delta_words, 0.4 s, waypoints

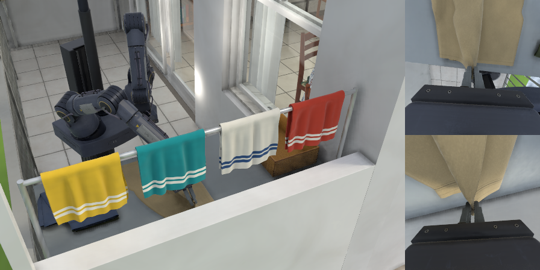R -44 1253 1200, 37 85 -37, 88 -20 42, 7. L -261 1191 1560, 7 100 -3, -90 5 -44, 4. Base. Camera 2143, 0 60 80, 100 0 0

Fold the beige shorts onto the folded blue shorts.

R left 9 down 8 near 5 tipaway 1 tipright 2 open 1 L left 28 down 23 near 16 tipaway 0 close 4 B500499500
